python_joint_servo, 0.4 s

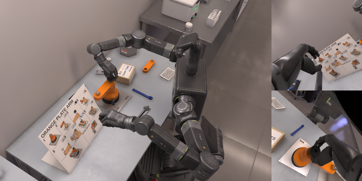R joints 99 18 -93 57 128 -111 -116, 483 -108 207, 0 0 -100, -95 30 0, 40, tips 15 18 124, 24 74 125, 6 74 125, -10 42 56, -22 41 51. L joints 71 109 -45 128 95 -36 16, 400 370 372, 51 -14 -85, -82 22 -53, 30, tips 15 -24 124, 24 -69 126, 6 -69 125, -10 -40 66, -22 -40 59. Torso joints 278. Base. Camera 222 1128 1423, 5 -69 -73, -99 -14 7
right.servo_j([1.726, 0.308, -1.615, 1.000, 2.233, -1.942, -2.020])
right.gripper.move(0.040)
right.move_thumb(0.015, 0.018, 0.124)
right.move_index(0.024, 0.074, 0.125)
right.move_middle(0.006, 0.074, 0.125)
right.move_ring(-0.010, 0.042, 0.056)
right.move_little(-0.022, 0.041, 0.051)
left.servo_j([1.231, 1.899, -0.784, 2.240, 1.656, -0.628, 0.286])
left.gripper.move(0.030)
left.move_thumb(0.015, -0.024, 0.124)
left.move_index(0.024, -0.069, 0.126)
left.move_middle(0.006, -0.069, 0.125)
left.move_ring(-0.010, -0.040, 0.066)
left.move_little(-0.022, -0.040, 0.059)
torso.move(0.278)
base.move(0.000, 0.000, 0.000)

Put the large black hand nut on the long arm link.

right.servo_j([1.714, 0.304, -1.615, 0.999, 2.225, -1.933, -2.024])
right.gripper.move(0.026)
right.move_thumb(0.016, 0.042, 0.119)
right.move_index(0.023, 0.061, 0.122)
right.move_middle(0.006, 0.061, 0.121)
right.move_ring(-0.011, 0.042, 0.056)
right.move_little(-0.021, 0.040, 0.052)
left.move_thumb(0.015, -0.024, 0.125)
